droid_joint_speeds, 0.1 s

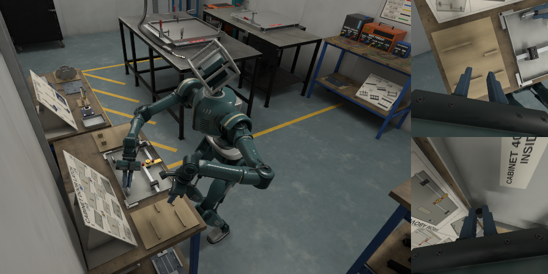R joints 70 13 -73 77 -117 54 144, 590 83 30, 40 56 -73, -89 4 -46, 13. L joints 89 73 -75 106 -86 81 1, 480 337 138, 32 -21 -92, -53 -85 0, 30. Torso joints 338. Base. Camera 813 1014 1055, -46 -64 -62, -83 55 5

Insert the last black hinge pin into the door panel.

[0.03, -0.06, -0.01, -0.06, 0.01, 0.07, 0.06, 0.80, 0.00, 0.00, 0.00, 0.00, 0.00, 0.00, 0.00, 0.73, 0.000, 0.000, 0.000, 0.00]
